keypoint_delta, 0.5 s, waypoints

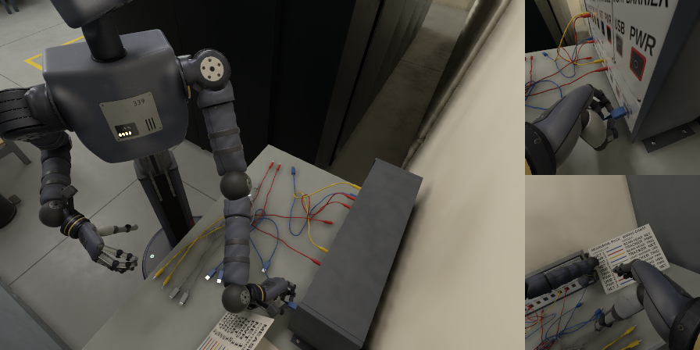R -334 736 355, 87 46 19, 30 -20 -93, 96, tips 15 -12 123, 21 106 124, 4 106 125, -13 107 122, -28 104 102. L 111 927 249, 46 84 -29, -54 1 -84, 3, tips 13 -34 106, 18 -61 109, 7 -45 62, -10 -42 56, -22 -42 51. Base. Camera 979, 2 77 64, 100 -3 0

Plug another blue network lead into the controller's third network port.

R503501498499499500499500500t500500500i500500500m500500500r500500500l500500500 L511500497502499503498500496t508477484i505525482m500500500r500500500l501501501 B500500500
